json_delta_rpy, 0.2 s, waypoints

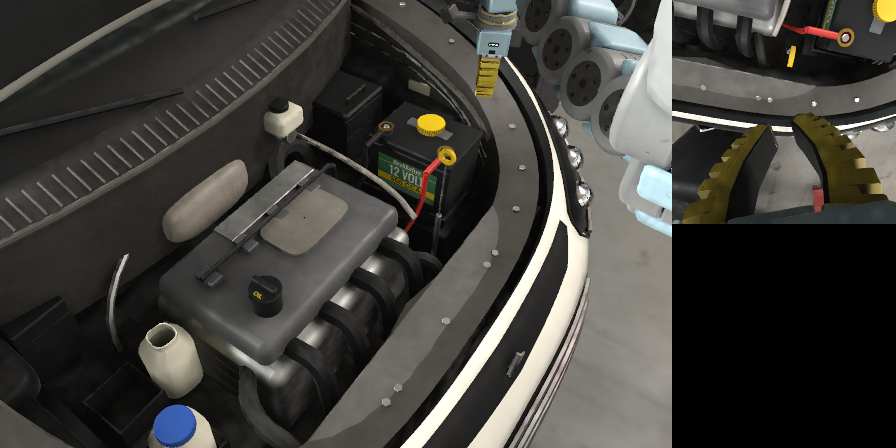R 489 -530 493, -1 0 -100, 44 -90 -1, 18. Base. Camera 141 392 1135, 42 -55 -73, -81 -59 -2

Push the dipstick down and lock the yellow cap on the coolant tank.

{"arm": {"position": {"x": 36.3, "y": 0.1, "z": 3.7}, "rotation": {"roll": -0.2, "pitch": -0.4, "yaw": 11.6}, "grip": 0.00}, "base": {"forward": 0.0, "left": 0.1, "turn_left": 0.0}}
